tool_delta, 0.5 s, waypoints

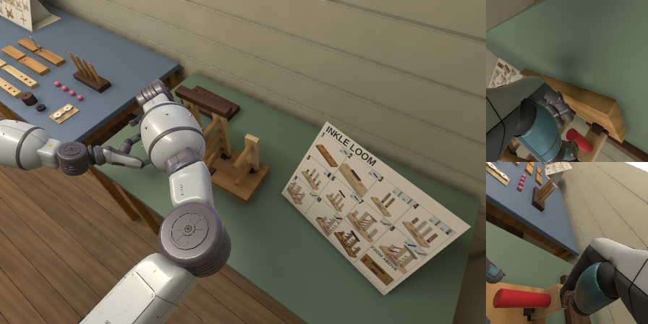R -292 710 755, 19 94 29, -47 -17 87, 0, tips 17 53 152, 25 63 155, 9 56 78. L -359 761 655, 52 3 85, -73 -50 46, 33, tips 22 -32 153, 33 -85 154, 9 -85 154. Base. Camera 1637, -2 81 59, 100 3 0

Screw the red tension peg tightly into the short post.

R503498520502501500500t508525490i505473487m500500500 L503499527500500500503t500502500i500499500m500498500 B500500500
